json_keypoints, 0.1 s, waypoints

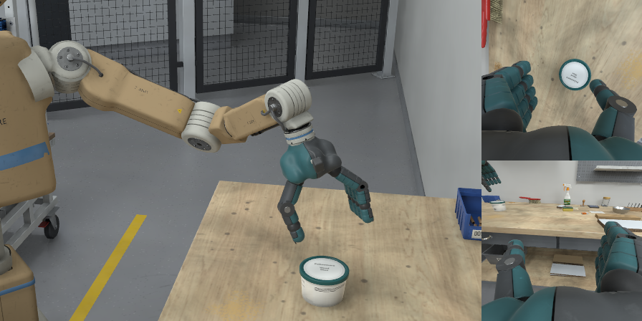R 636 -272 74, 65 75 -7, 76 -65 2, 156, tips 0 -96 181, 43 93 184, 14 93 184, -14 93 184, -43 93 184. L 629 550 190, 34 18 -92, -39 -86 -32, 117, tips 0 73 181, 43 -70 184, 14 -70 184, -14 -70 184, -43 -70 184. Camera 1555 -369 868, -74 55 -39, 59 81 1
{"right": {"points": [557.1, -362.2, 82.4, 569.0, -214.1, 72.2, 702.3, -329.6, 75.5], "thumb": [0.0, -95.8, 180.6], "index": [42.7, 92.9, 183.7], "middle": [14.2, 92.9, 183.7], "ring": [-14.2, 92.9, 183.7], "little": [-42.7, 92.9, 183.7]}, "left": {"points": [588.7, 528.5, 300.2, 602.3, 491.0, 167.8, 656.5, 609.6, 211.2], "thumb": [0.0, 73.0, 180.7], "index": [42.7, -70.3, 183.5], "middle": [14.2, -70.3, 183.5], "ring": [-14.2, -70.3, 183.5], "little": [-42.7, -70.3, 183.5]}}

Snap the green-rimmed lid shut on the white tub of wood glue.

{"right": {"points": [557.6, -362.7, 81.8, 569.6, -214.6, 71.6, 702.8, -330.3, 75.0]}, "left": {"points": [578.0, 524.4, 311.3, 605.1, 492.7, 179.4, 654.3, 609.6, 233.4], "thumb": [0.0, 72.9, 180.5], "index": [42.7, -69.6, 183.9], "middle": [14.2, -70.5, 183.8], "ring": [-14.2, -70.5, 183.8], "little": [-42.7, -69.6, 183.9]}}
